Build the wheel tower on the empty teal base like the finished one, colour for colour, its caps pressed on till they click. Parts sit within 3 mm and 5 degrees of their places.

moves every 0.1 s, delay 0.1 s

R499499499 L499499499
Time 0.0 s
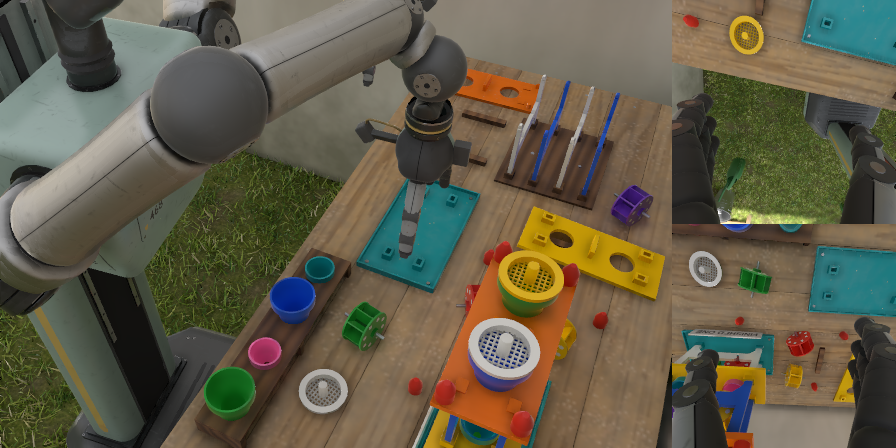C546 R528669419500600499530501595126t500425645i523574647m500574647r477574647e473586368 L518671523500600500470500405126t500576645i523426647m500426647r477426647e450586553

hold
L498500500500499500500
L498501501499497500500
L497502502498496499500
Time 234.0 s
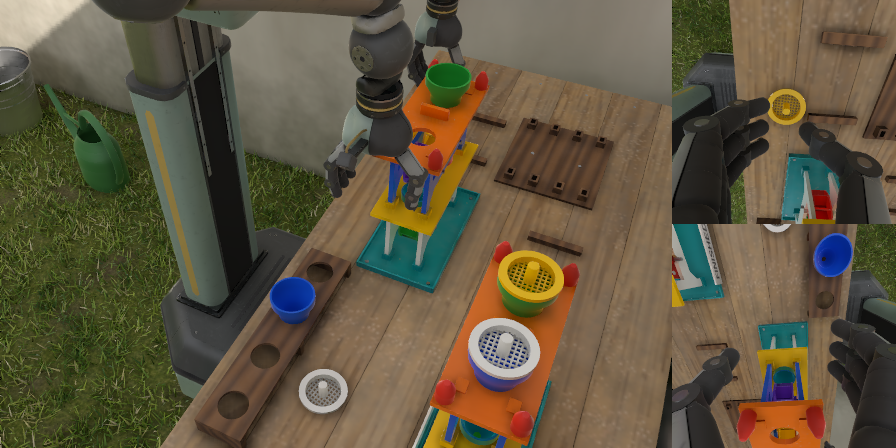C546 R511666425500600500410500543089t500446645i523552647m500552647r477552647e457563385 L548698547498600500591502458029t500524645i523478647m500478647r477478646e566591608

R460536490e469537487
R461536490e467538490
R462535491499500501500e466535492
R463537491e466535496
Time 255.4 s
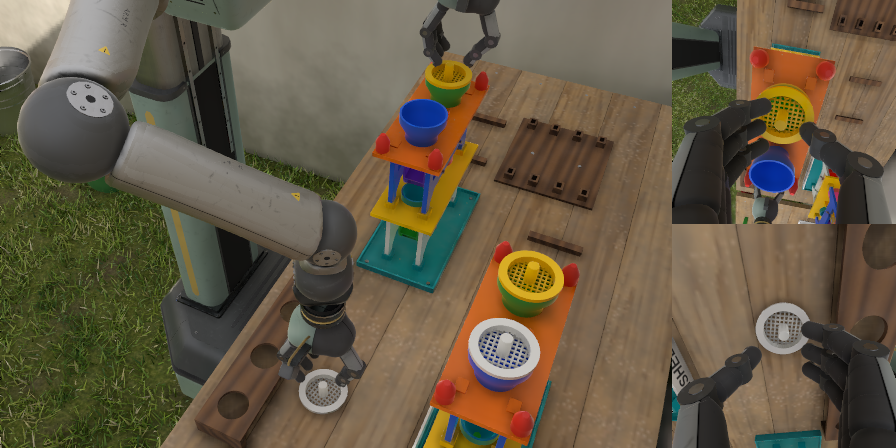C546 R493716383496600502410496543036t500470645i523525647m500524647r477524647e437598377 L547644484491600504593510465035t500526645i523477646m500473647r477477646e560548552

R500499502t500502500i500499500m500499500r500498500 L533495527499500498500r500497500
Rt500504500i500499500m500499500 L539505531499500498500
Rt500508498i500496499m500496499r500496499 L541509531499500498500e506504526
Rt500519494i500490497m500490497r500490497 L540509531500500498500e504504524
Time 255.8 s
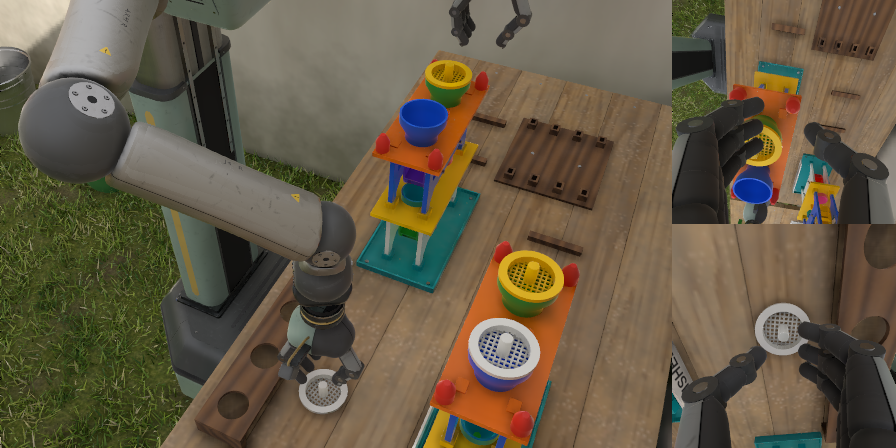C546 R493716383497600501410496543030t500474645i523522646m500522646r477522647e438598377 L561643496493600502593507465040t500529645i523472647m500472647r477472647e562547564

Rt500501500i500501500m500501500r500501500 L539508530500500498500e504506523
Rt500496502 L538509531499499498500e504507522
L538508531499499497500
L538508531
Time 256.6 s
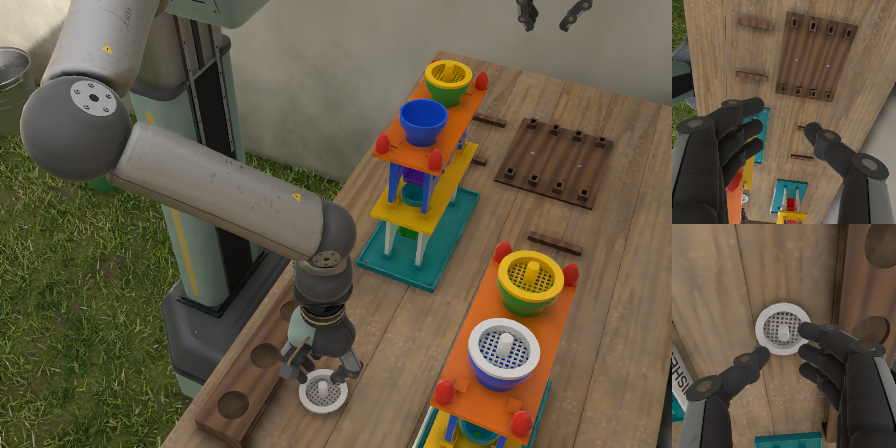C546 R493716383497600501410496543027t500477645i523522646m500522646r477522646e438598377 L593651520498600500594502466040t500529645i523472647m500472647r477472647e564553583

L509501508500500499500
hold
hold
hold
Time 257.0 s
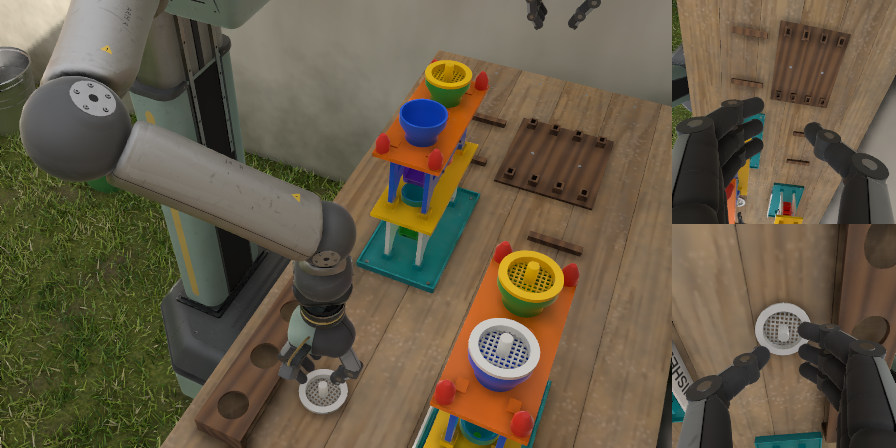C546 R493716383497600501410496543027t500477645i523522646m500522646r477522646e438598377 L597651523499600500594501466040t500529645i523472647m500472647r477472647e565554585

hold
R499507501500500501500
R499515501
R499518502
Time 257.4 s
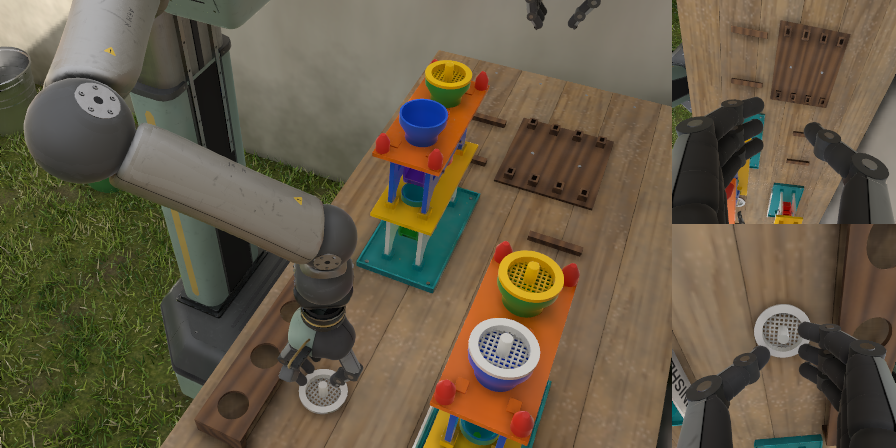C546 R493719383496600501410496543027t500477645i523522646m500522646r477522646e439599377 L596651522499600500594501466040t500529645i523472647m500472647r477472647e565554584

R499517502
R499514501e505510501
R500510501e504509501
R499505501e503507501
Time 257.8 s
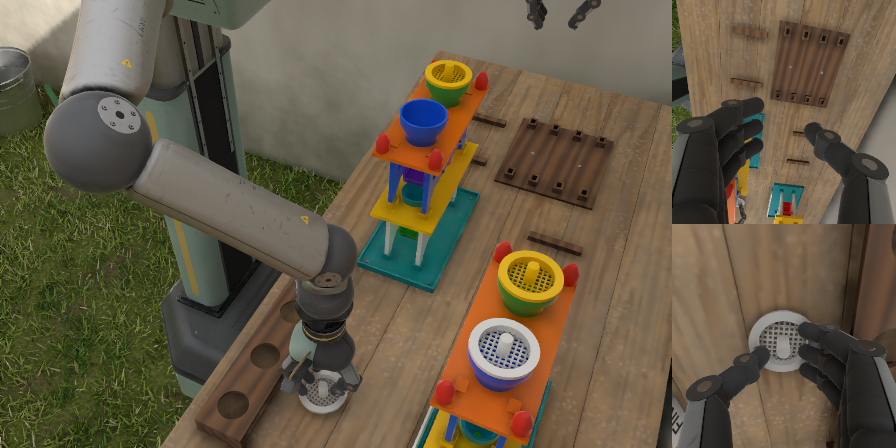C546 R493726383496600501410495543027t500477645i523522646m500522646r477522646e442602378 L597651522499600500594501466040t500529645i523472647m500472647r477472647e565554584

hold
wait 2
Rt500501500i500499500m500499500r500499500
Rt500505500i500496500m500496500r500495500
hold
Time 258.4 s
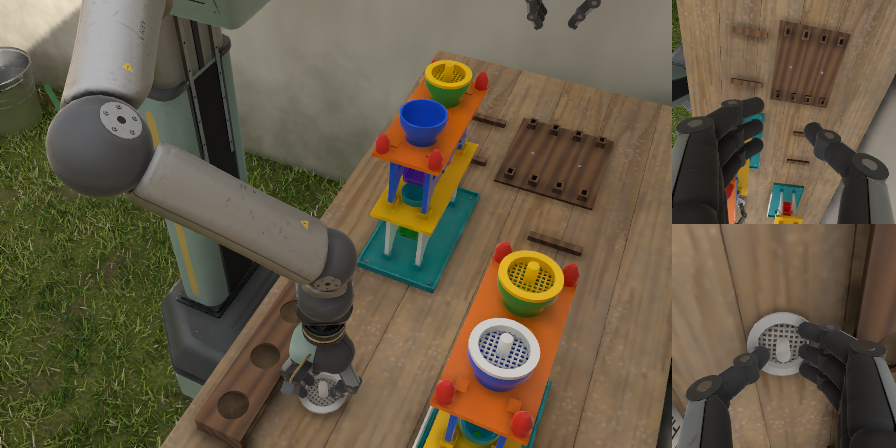C546 R493727383496600501410496543027t500477645i523522646m500522646r477522646e442604378 L596651522499600500594501466040t500529645i523472647m500472647r477472647e565554584

Rt500505500i500496500m500496500r500495500
Rt500505500i500496500m500496500r500495500
Rt500504500i500496500m500496500r500495500
Rt500504500i500496500m500496500r500495500
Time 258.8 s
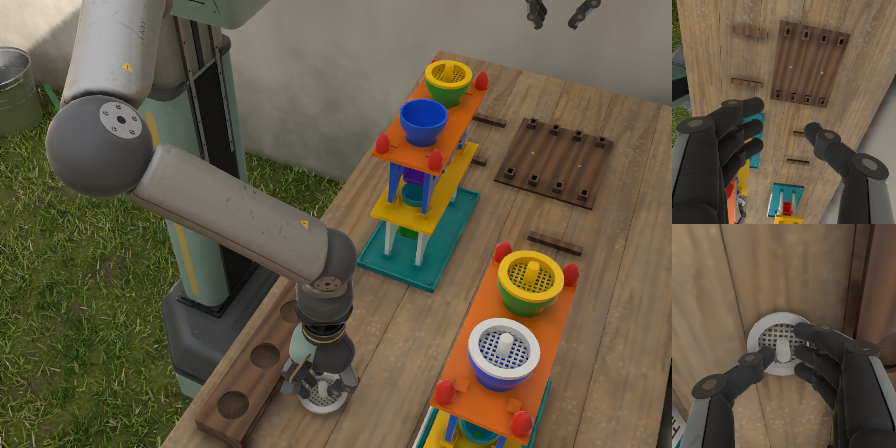C546 R493727383496600501410496543017t500483645i523517646m500517646r477516647e442604378 L596651522499600500594501466040t500529645i523472647m500472647r477472647e565554584

Rt500504500i500496500m500496500r500495500
Rt500502500i500496500m500496500
Rt500499500i500496500m500501500
Rt500503499i500501500m500499500
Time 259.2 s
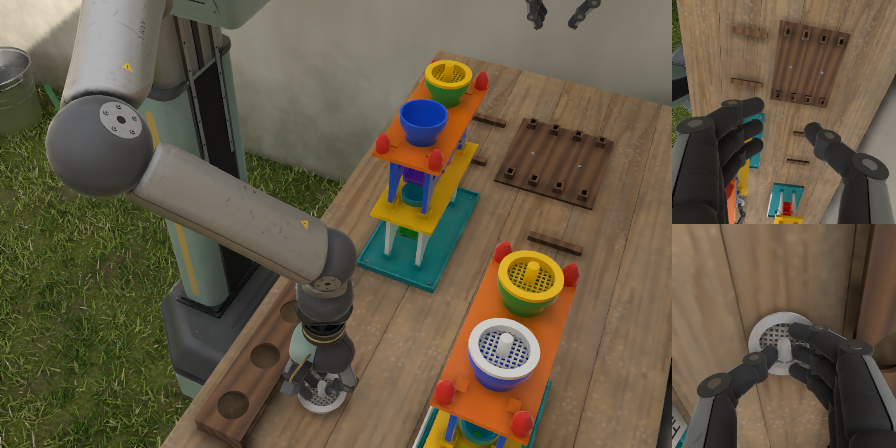C546 R493727383496600501410496543011t500486645i523513646m500514647r477510647e442604378 L596651522499600500594501466040t500529645i523472647m500472647r477472647e565554584

Rt500506498i500500499m500497499r500498499
Rt500509496i500499499m500495498r500497498
Rt500508497i500498499
R500497501m500493498r500498499
R500489501i500498500
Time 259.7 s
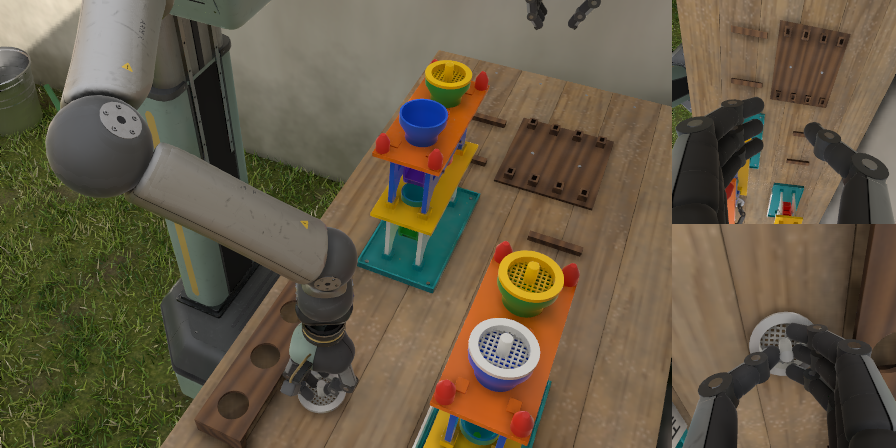C546 R493727383496600501410495543010t500488644i523511645m500515647r477507645e442604378 L596651522499600500594501466040t500529645i523472647m500472647r477472647e565554584

R500480501t500505498
R501469503500499500500m500491497
R502461506
R505454511500498500500
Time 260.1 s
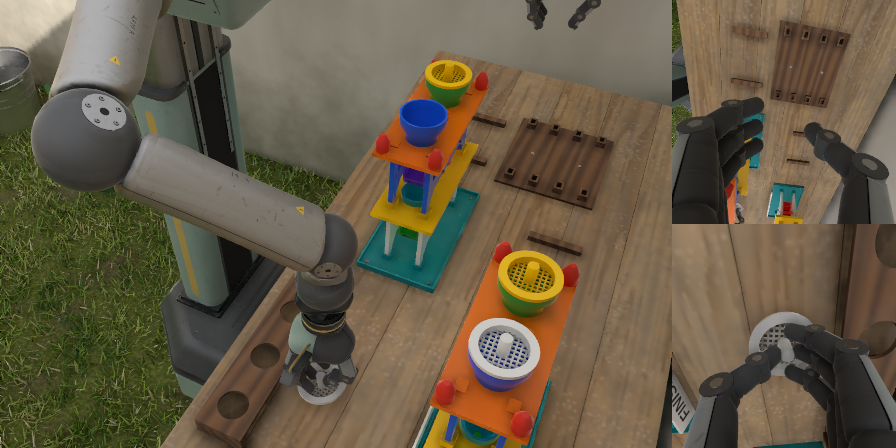C546 R493719384496600501410496542009t500489644i523509645m500516647r477506645e438601377 L597651522499600500594501466040t500529645i523472647m500472647r477472647e565554584

R508451516
R511453522500498501500
R514456527500498501500e512485499
R517458532500498500500e518484500
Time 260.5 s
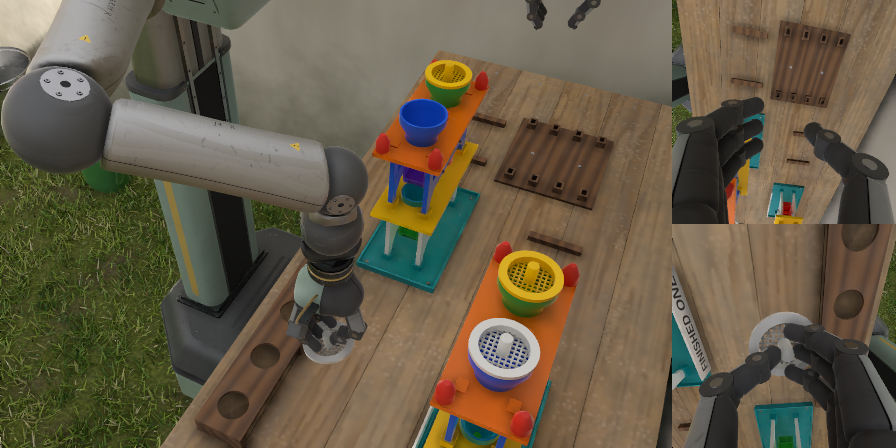C546 R496699390496600501408496540009t500489644i523509645m500516647r477506645e435595377 L596651522499600500594501466040t500529645i523472647m500472647r477472647e565554584

R518461534500498500500e524479501
R518462535501498501500e530472503
R518462534501498501500e532465506
R518461535500498500500e531462509
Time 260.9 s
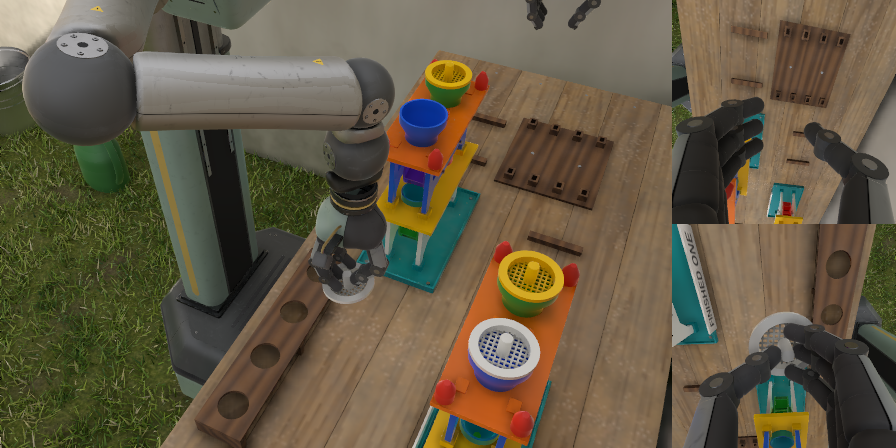C546 R504681404496600501407496537009t500489644i523509645m500516647r477506645e444585377 L597651522499600500594501466040t500529645i523472647m500472647r477472647e565554584

R518462535500498500500e531461512
R518462535501498500500e530464515
R518462535501498500500e528463518
R518462535500498500500e526466519
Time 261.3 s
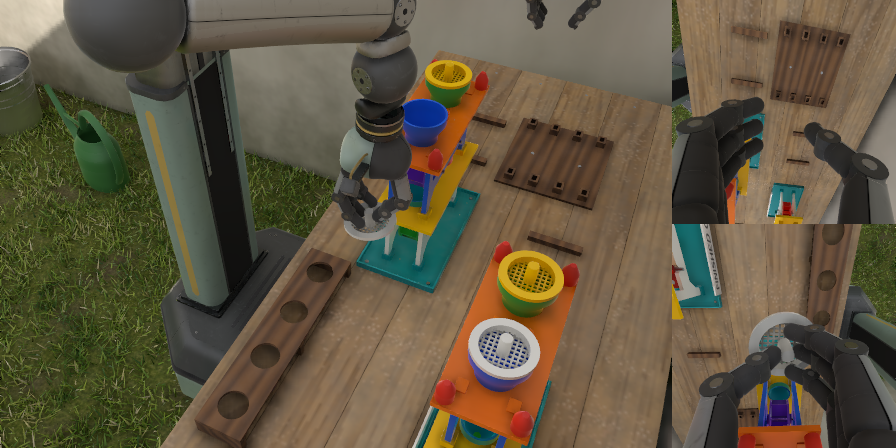C546 R512665419496600501406496535009t500489644i523509645m500516647r477506645e456568383 L597651523499600500594501466040t500529645i523472647m500472647r477472647e565554584

R517463534500498500500e524470520
R517463535501498500500t500504499m500490496e522466524
R518462534501498500500e520467526 L499499501
R517463533500498500500e520474525
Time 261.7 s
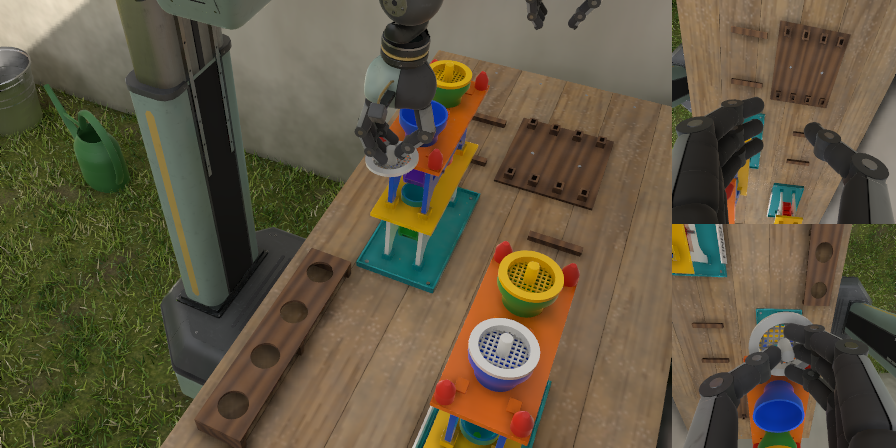C546 R520649434496600500405496532009t500489644i523509645m500516647r477506645e466553392 L597651523499600500594501466040t500529645i523472647m500472647r477472647e565554584

R518464535500498500500e519473529
R519472537501498500500e520473532
R519483537501498500500e523482530
R513506527
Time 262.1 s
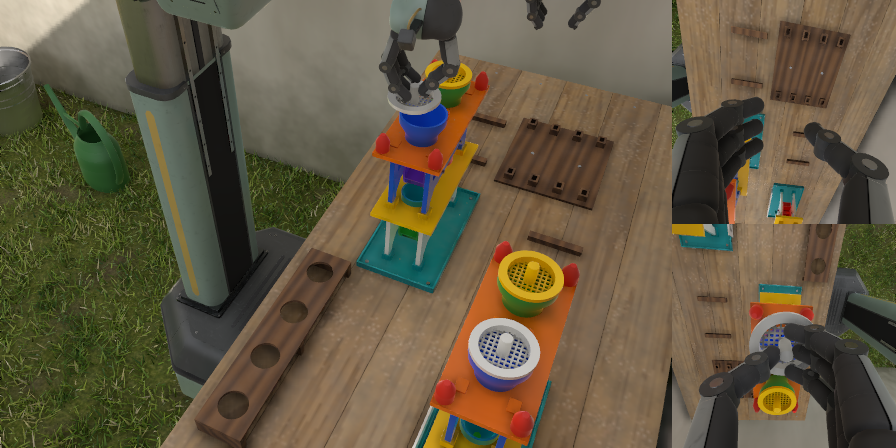C546 R528634449496600500404496529009t500488645i523509645m500515647r477506645e474540405 L597651523499600500594501466040t500529645i523472647m500472647r477472647e565554585

R507525516500499500500
R502530505
R499524501501499499500
R498513500e506513494
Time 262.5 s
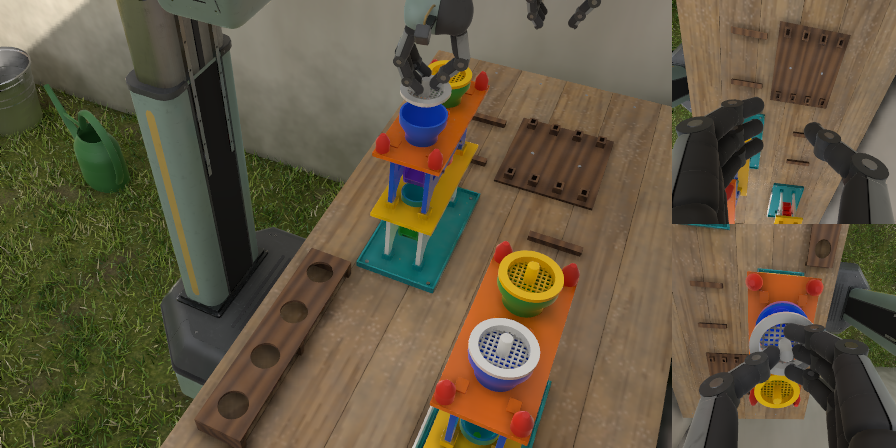C546 R532641457495600500404495528009t500488645i523509645m500515647r477506645e484543410 L597652523499600500594501466040t500529645i523472647m500472647r477472647e565554585

hold
R498499500
hold
hold
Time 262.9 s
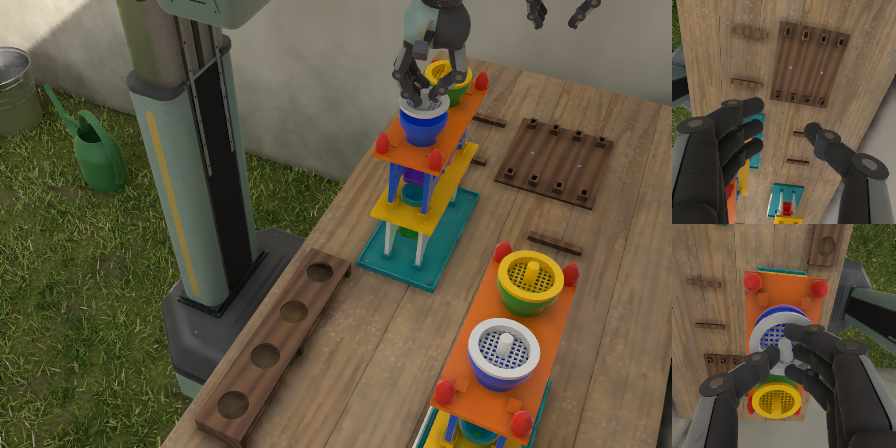C546 R532645457496600500404496527009t500488645i523509645m500515647r477506645e485546409 L597651523499600500594501466040t500529645i523472647m500472647r477472647e565554585

hold
R499500499
R498500498
hold
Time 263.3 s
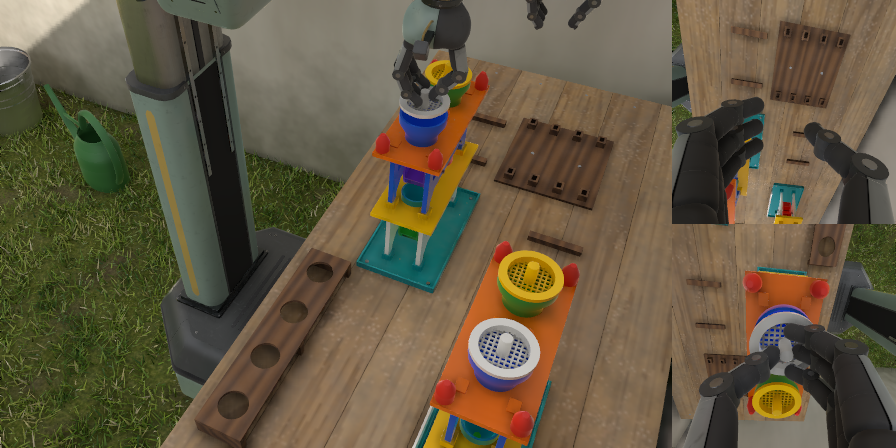C546 R532645457496600500404496527009t500488645i523509645m500515647r477506645e485546409 L597651523499600500594501466040t500529645i523472647m500472647r477472647e565554585

hold
hold
R500500500500500501500
R501502500501500503500
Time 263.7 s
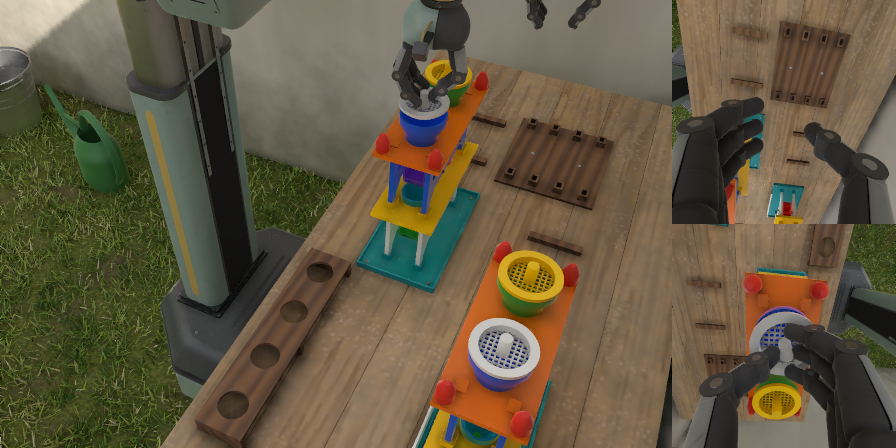C546 R532645457496600500404496527009t500488645i523509645m500515647r477506645e485546408 L597651523499600500594501466040t500529645i523472647m500472647r477472647e565554585

R500504500501500503500
R499505500
R499505500500500501500
R498504500 L498499500
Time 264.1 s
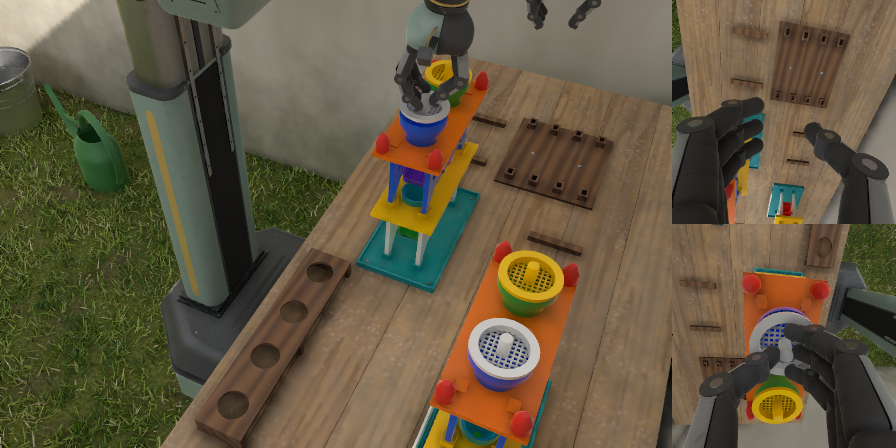C546 R533647457492600501404492527009t500488645i523509645m500515647r477506645e486547409 L597652523499600500594501466040t500529645i523472647m500472647r477472647e565554585

R498504500
R499504500
R499503500
hold
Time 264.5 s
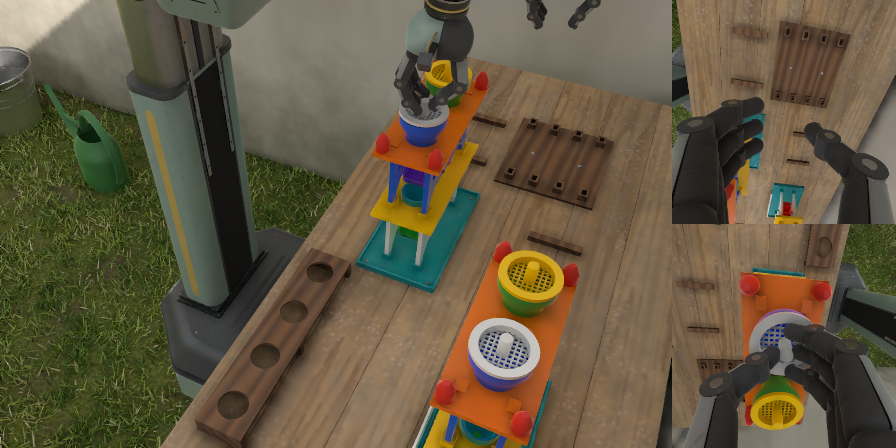C546 R532649457492600501404492527009t500488645i523509645m500515647r477506645e488548409 L597651523499600500594501466040t500529645i523472647m500472647r477472647e565554585

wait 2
Rt500503499m500495498
Rt500501500m500499500
Rt500499500i500501500m500501500r500501500
R499500500
Rt500499500i500502500m500501500r500502500
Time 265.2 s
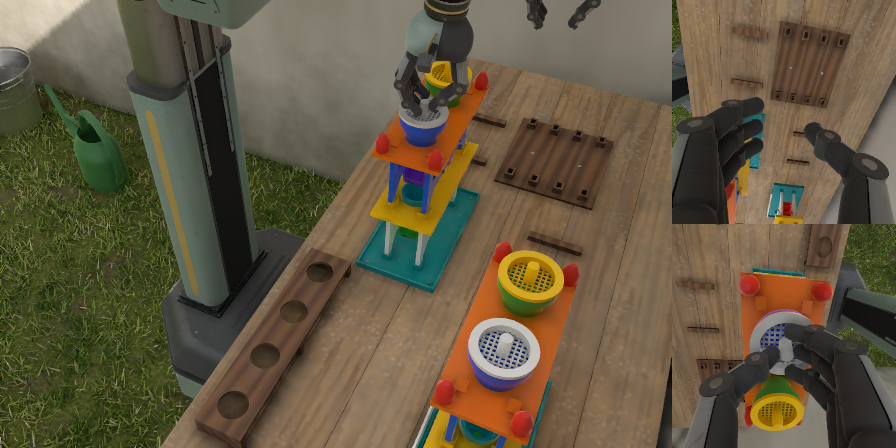C546 R532649457492600501404492527012t500487645i523509645m500517647r477507645e488548409 L597652523499600500594501466040t500529645i523472647m500472647r477472647e565554585

Rt500498500i500502500r500502500
Rt500495499i500505500m500504499r500505500
R498497500t500491500i500509501m500507500r500511501
R497489498t500489500i500512501m500510500r500514502
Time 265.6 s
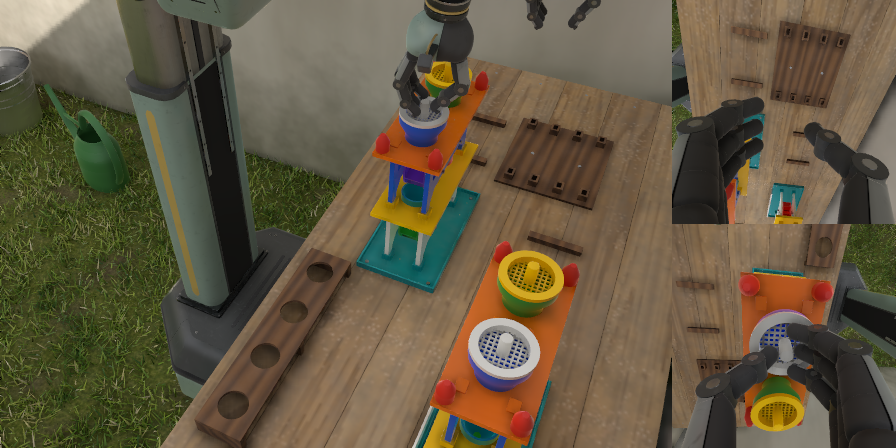C546 R533649457492600501404492527017t500484644i523513645m500519647r477510645e488548409 L597652523499600500594501466040t500529645i523472647m500472647r477472647e565554585

R496481493500500499500t500488500i500513501m500511500r500515501
R492488478t500491500m500507500r500511501
R487498462499500498500m500503500
R485505452m500499500e471505477
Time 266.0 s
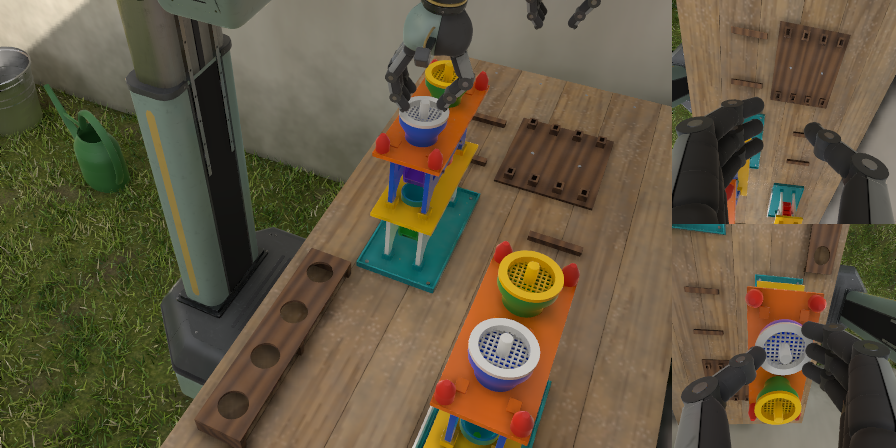C546 R531644453493600501404493527038t500473645i523525647m500529647r477525646e483546406 L597652523499600500594501466040t500529645i523472647m500472647r477472647e565554585

R484507450500500498500i500501500e468506477
R483507449499500498500
R483507449499500498500
R483507451499500498500
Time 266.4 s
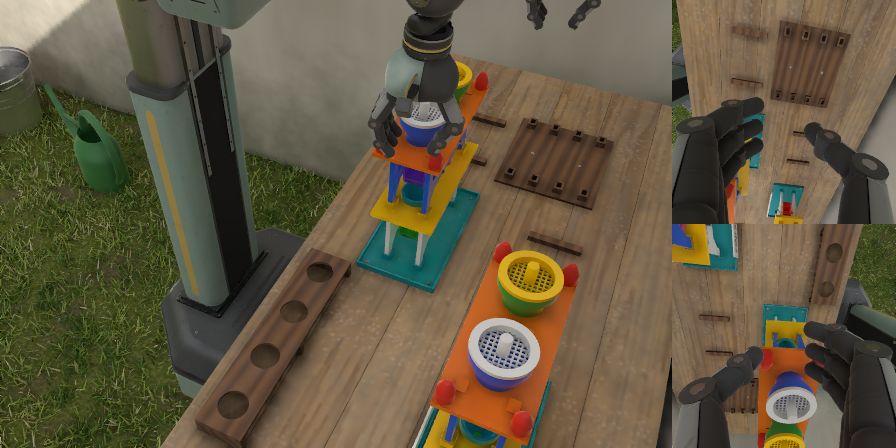C546 R524648428496600501404496527040t500471645i523527647m500528647r477528647e468549395 L597651523499600500594501466040t500529645i523472647m500472647r477472647e565554585

R484506452498500498500
R486506456e475509489
R488505462499500499500e479507492
R490503470499500499500e482507493
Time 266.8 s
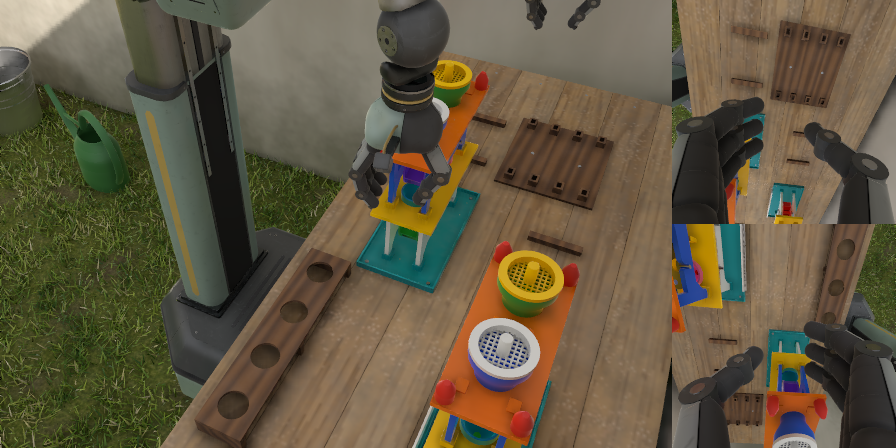C546 R518651408498600500404498527040t500470645i523528647m500528647r477528647e454555387 L596651523499600500594501466040t500529645i523472647m500472647r477472647e565554585

R492502478499500499500e489505496
R495501489
R498500497
hold
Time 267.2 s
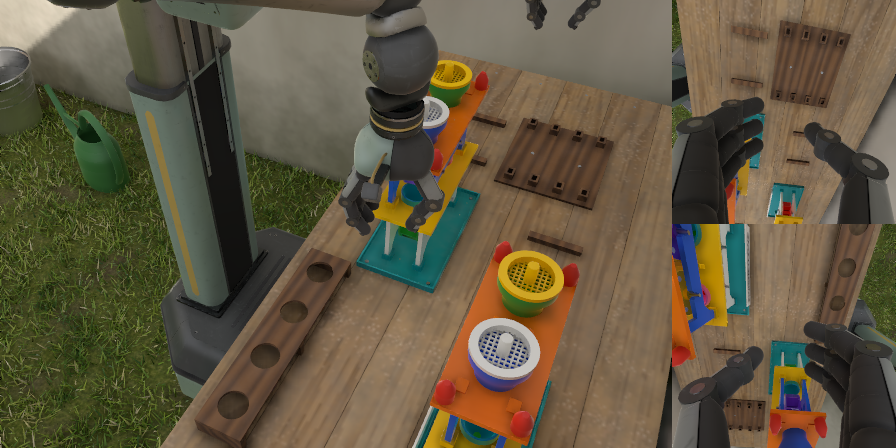C546 R516652399500600500404500527040t500470645i523528647m500528647r477528647e448557385 L596651522499600500594501466040t500529645i523472647m500472647r477472647e565554585

hold
hold
hold
R499498502
hold
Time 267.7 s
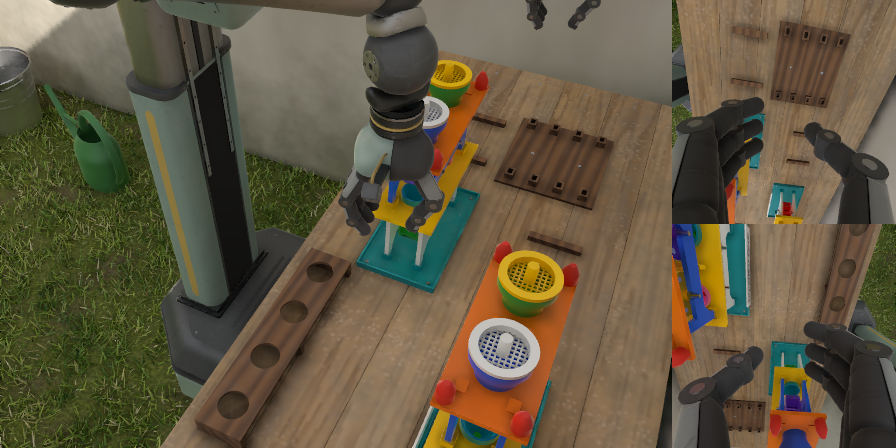C546 R516652399499600499404500527040t500470645i523528647m500528647r477528647e448557385 L597651523499600500594501466040t500529645i523472647m500472647r477472647e565554585

R500499502
hold
hold
hold
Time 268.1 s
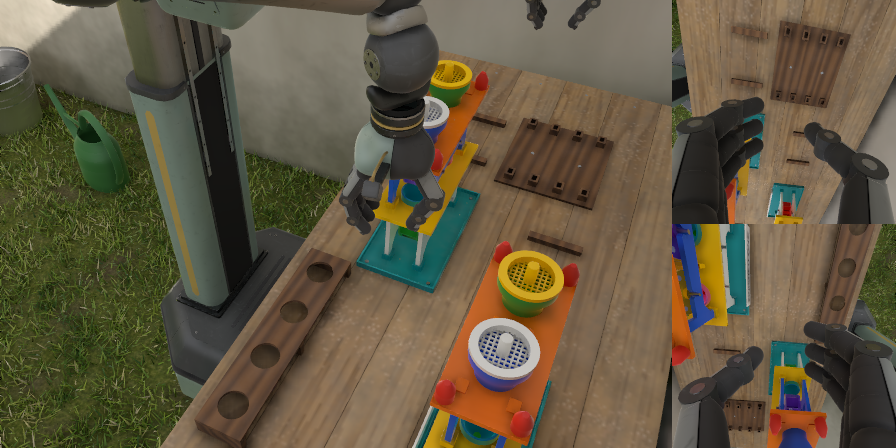C546 R516652400499600499404500527040t500470645i523528647m500528647r477528647e448557385 L597651523499600500594501466040t500529645i523472647m500472647r477472647e565554585

hold
hold
hold
hold
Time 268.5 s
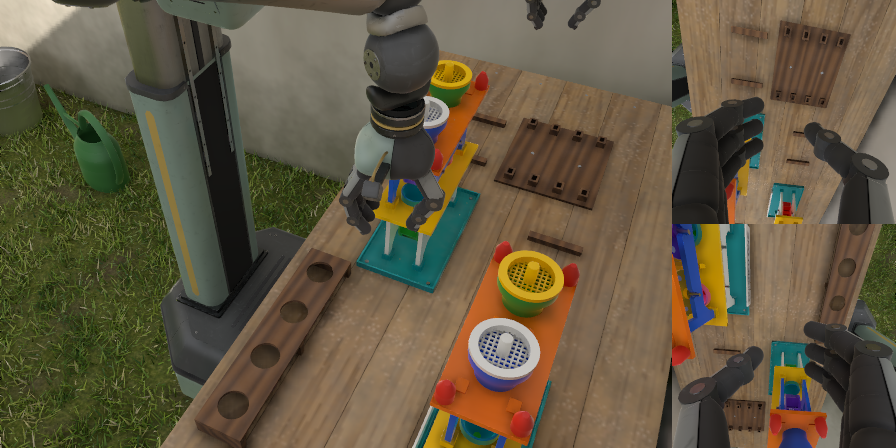C546 R516652400499600499404500527040t500470645i523528647m500528647r477528647e448557385 L597651523499600500594501466040t500529645i523472647m500472647r477472647e565554585

hold
hold
hold
hold
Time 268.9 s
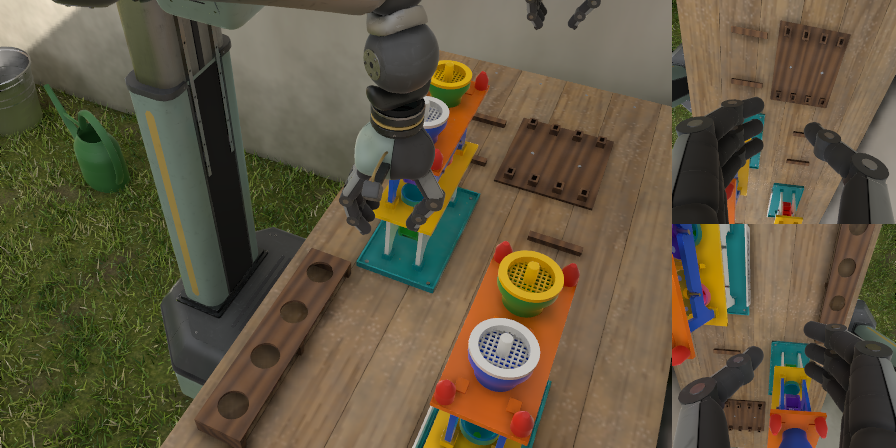C546 R516652400499600499404500527040t500470645i523528647m500528647r477528647e448557385 L597651523499600500594501466040t500529645i523472647m500472647r477472647e565554585

done
